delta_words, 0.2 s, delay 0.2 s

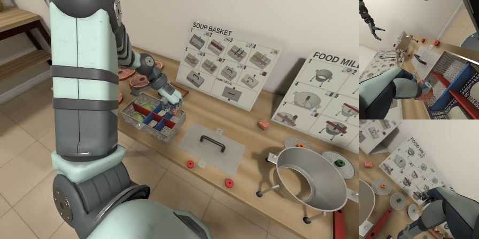R 501 288 104, 0 100 0, 61 0 79, 81, tips 13 -10 103, 18 89 104, 3 89 105, -11 90 102. L -25 456 404, 7 99 11, -86 0 51, 0, tips 35 -42 97, 17 -32 57, 5 -31 58, -9 -40 98. Base. Head 38 52. Camera 546, 0 79 61, 100 0 0

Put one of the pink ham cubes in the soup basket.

R right 0t500500500 L right 2 down 9 near 3 tipaway 0t496500501i500500500m500500500r500502499 B500500500
